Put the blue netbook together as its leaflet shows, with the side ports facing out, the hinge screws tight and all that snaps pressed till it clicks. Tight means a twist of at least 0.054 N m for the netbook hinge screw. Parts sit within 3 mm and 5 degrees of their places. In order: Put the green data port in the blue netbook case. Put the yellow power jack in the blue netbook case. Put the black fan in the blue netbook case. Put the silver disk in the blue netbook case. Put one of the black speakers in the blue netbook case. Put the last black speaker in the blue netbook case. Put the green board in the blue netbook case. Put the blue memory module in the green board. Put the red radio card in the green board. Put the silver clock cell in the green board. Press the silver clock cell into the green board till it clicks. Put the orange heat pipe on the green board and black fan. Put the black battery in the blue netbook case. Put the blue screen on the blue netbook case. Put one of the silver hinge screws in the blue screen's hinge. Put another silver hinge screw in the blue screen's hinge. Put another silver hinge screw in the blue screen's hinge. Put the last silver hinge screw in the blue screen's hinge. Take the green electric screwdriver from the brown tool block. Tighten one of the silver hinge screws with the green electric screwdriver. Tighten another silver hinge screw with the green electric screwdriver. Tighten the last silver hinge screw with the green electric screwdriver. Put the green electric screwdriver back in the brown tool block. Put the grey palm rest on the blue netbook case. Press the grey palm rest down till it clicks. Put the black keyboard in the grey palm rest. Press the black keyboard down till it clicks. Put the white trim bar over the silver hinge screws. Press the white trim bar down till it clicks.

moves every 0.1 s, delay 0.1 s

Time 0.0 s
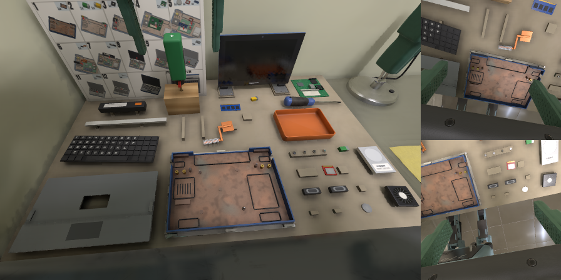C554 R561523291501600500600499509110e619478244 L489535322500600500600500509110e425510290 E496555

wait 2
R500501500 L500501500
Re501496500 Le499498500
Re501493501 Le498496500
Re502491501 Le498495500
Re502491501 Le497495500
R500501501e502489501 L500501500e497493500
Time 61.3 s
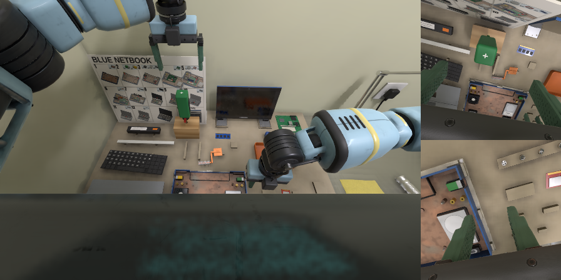C554 R541631300501600500600499495044e614552296 L479571370501600501600499502110e430528311 E500554

B519482520
B510491511
hold
hold
hold
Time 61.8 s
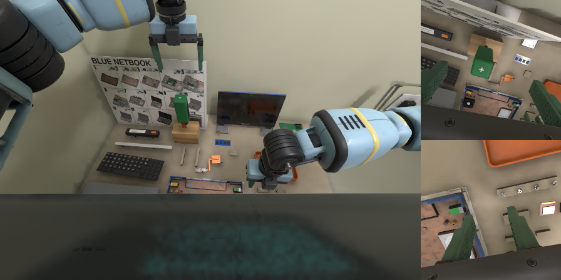C554 R541631300501600500600499495044e614552297 L479571370500600500600500502110e430528311 E500554

hold
hold
hold
hold
hold
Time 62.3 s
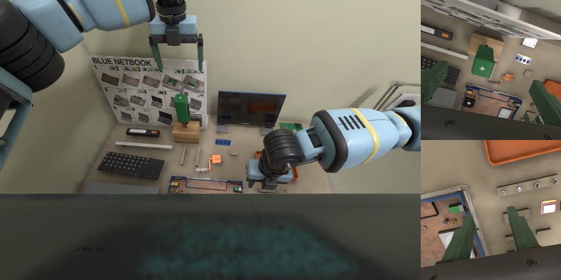C554 R541631300501600500600499495044e614552297 L479571370500600500600500502110e430528311 E500554

hold
R507500509500500500480
R514501518
R523501529
R530501537
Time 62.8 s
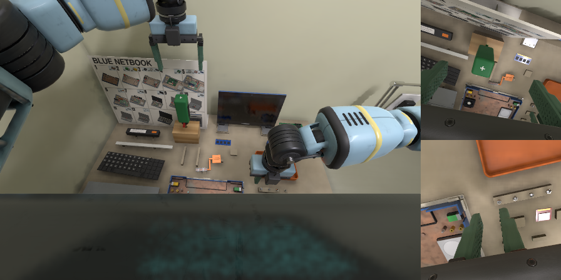C554 R544631305501600499600499495024e616551296 L479571370500600500600500502110e430528311 E500554

R535501542
R535502543
R535502544
R535502544e504496496
R536502544e501496499
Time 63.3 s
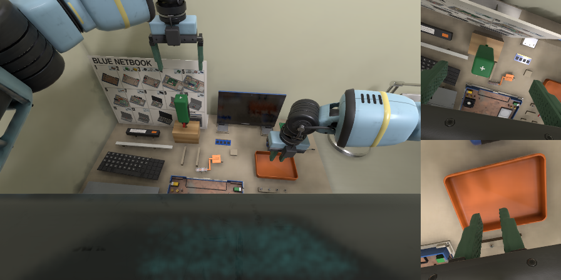C554 R562632328500600499600500495024e623549290 L479571370500600500600500502110e430528311 E500554

R535501544
R535502544
R535502543501501500500
R536502543
R535503543
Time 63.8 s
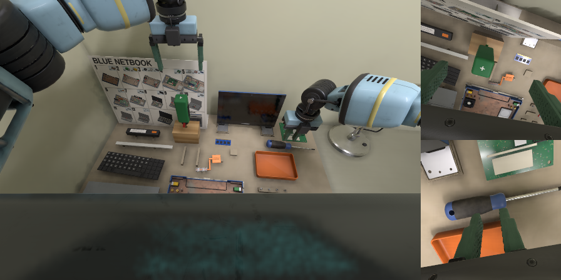C554 R581633352500600499600500494024e621549292 L479571370500600500600500502110e430528311 E500554

R533505540
R529508535
R521511524
R512512513
R505508505
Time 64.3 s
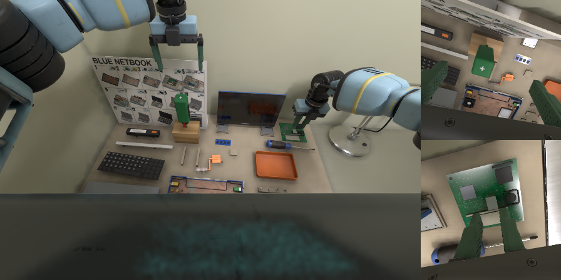C554 R595637369500600499600500494024e612555298 L479571370500600500600500502110e430528311 E500554

hold
hold
hold
R499510500
R498519500
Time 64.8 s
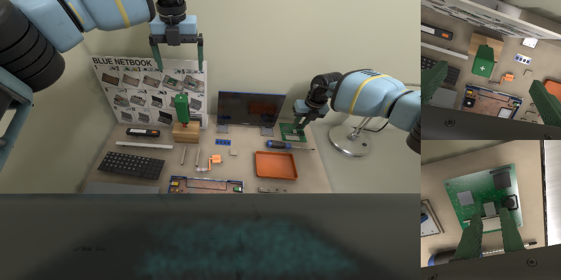C554 R596638370500600500600500494024e610556299 L479571370500600500600500502110e430528311 E500554

R498522500500500499500
R499517500
R500510500
hold
hold
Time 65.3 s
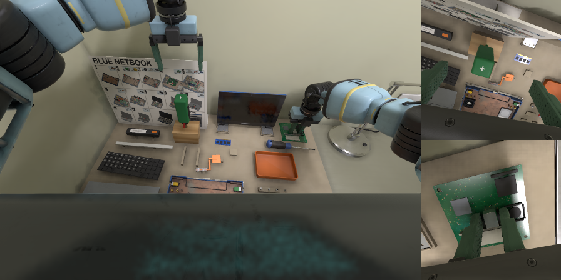C554 R595647370501600500600499494024e607561300 L479571370500600500600500502110e430528311 E500554

R500500500
R500500500500500500476
hold
hold
hold
R500499500
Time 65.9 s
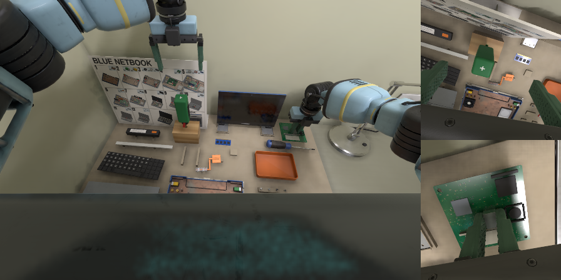C554 R595647370501600500600499494015e607561300 L479571370500600500600500502110e430528311 E500554

R500492500
R500482500
R498470498
R495465492
R485473478e524476487
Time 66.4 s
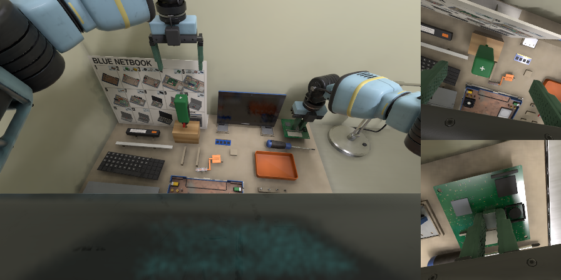C554 R594638370501600501600499494015e610557299 L479571370500600500600500502110e430528311 E500554

R476486464
R470495456
R467497456
R462500458
R459501462
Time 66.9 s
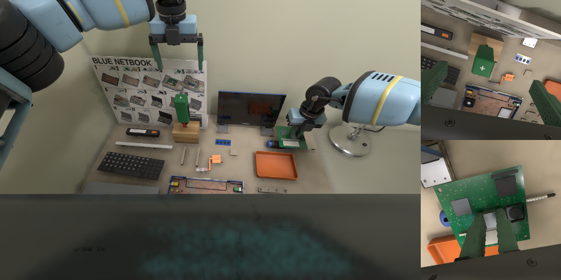C554 R581632349501600501600499494015e622548291 L479571370500600500600500502110e430528311 E500554

R456500465
R455500467e492498507
R454500467e488499511
R453500468e485501513
R454501468e481505515
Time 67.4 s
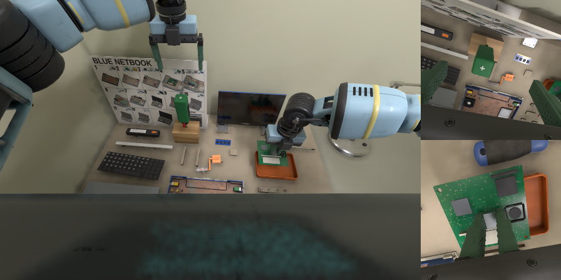C554 R558632330501600501600499494015e620548293 L479571370500600500600500502110e430528311 E500554

R453500469e478505517
R453500468e474506518
R454501467e471507518
R453500468e467507518
R454500468
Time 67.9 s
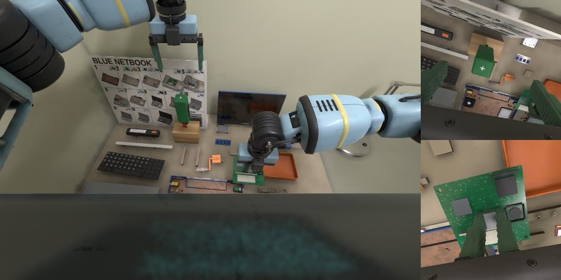C554 R533632313501600501600499494015e607551302 L479571370500600500600500502110e430528311 E500554

R453500468
R454500468
R454500468
R454501468
R457504470499500501500
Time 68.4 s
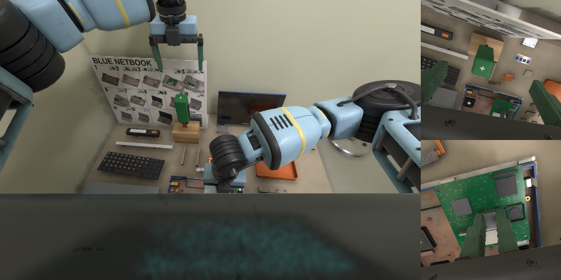C554 R509633296502600501600498494015e584557310 L479571370500600500600500502110e430528311 E500554

R461508472
R473511481
R487512490
R496509497
hold
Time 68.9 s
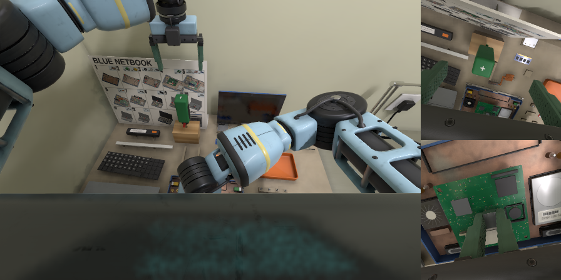C554 R495638285501600500600499494015e565564311 L479571370500600500600500502110e430528311 E500554

hold
hold
R499505500501499500500
R499511500
R500513500
R500511501501500499500
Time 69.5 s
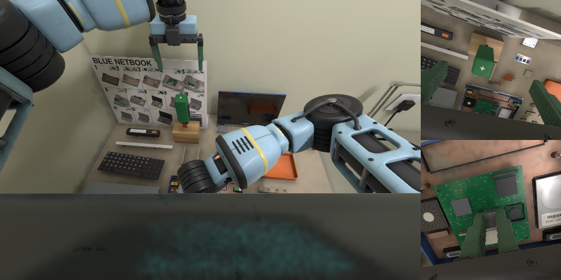C554 R494640285501600501600499495015e564566311 L479571370500600500600500502110e430528311 E500554

R500508500
R500506500
hold
hold
R501503500500500500515
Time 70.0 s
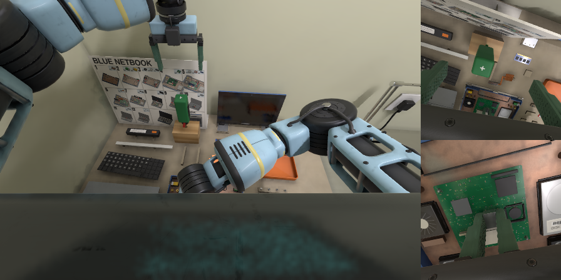C554 R494644285501600501600499495015e563568310 L479571370500600500600500502110e430528311 E500554

R501503500500500500505
R501501500
R500494500
R500485502
R502477511
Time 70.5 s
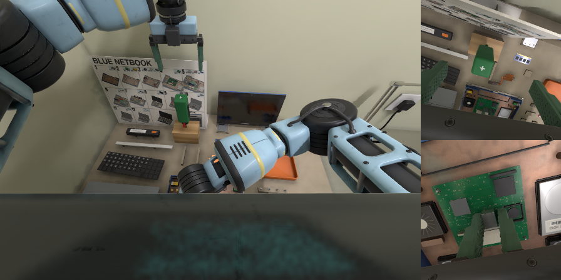C554 R494643285502600501600498495020e563567310 L479571370500600500600500502110e430528311 E500554

R506476521
R510484534
R514492544
R515497549500501501500
R516499550
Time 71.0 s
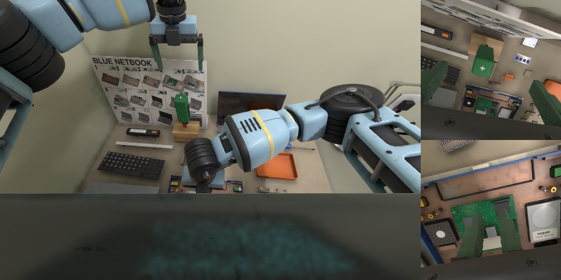C554 R498634299502600501600498495020e571560312 L479571370500600500600500502110e430528311 E500554

R515500549
R515499550
R515499550500501500500
R515500549
R515500548
